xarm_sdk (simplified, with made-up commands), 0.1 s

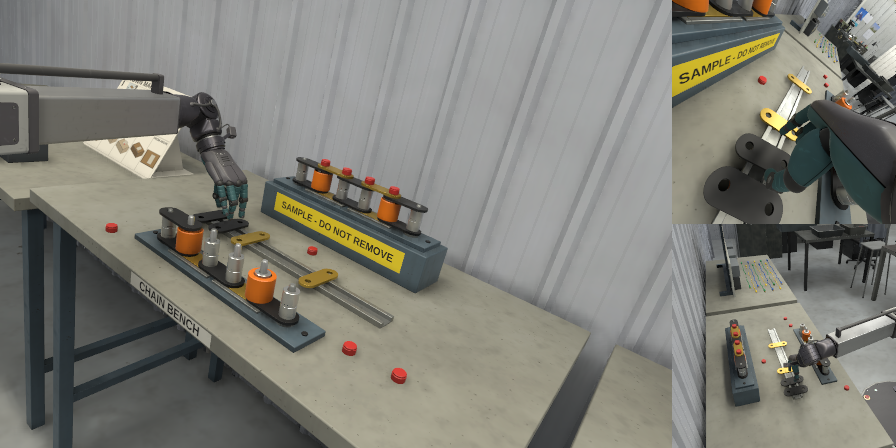R 817 128 912, 8 1 -100, 9 -100 0, 29, tips 15 11 122, 21 82 123, 5 29 74, -13 82 120, -28 85 105. Base. Camera 178 -720 1311, 73 59 -35, 68 -71 21
arm.set_servo_cartesian([817.0, 127.7, 912.1, 179.9, -4.8, 4.9])
arm.set_gripper_position(265)
arm.move_thumb(14.7, 11.0, 121.9)
arm.move_index(21.3, 81.6, 123.4)
arm.move_middle(5.2, 28.5, 74.0)
arm.move_ring(-12.7, 82.0, 119.7)
arm.move_little(-27.9, 85.4, 105.4)
base.move(0.0, 0.0, 0.0)

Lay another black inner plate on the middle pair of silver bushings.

arm.set_servo_cartesian([817.9, 125.9, 900.1, 179.9, -4.8, 5.0])
arm.set_gripper_position(271)
arm.move_thumb(14.6, 10.9, 121.8)
arm.move_index(21.4, 81.6, 123.2)
arm.move_middle(5.2, 28.3, 74.4)
arm.move_ring(-12.7, 81.9, 119.7)
arm.move_little(-27.8, 85.6, 106.2)
base.move(0.0, 0.1, 0.0)
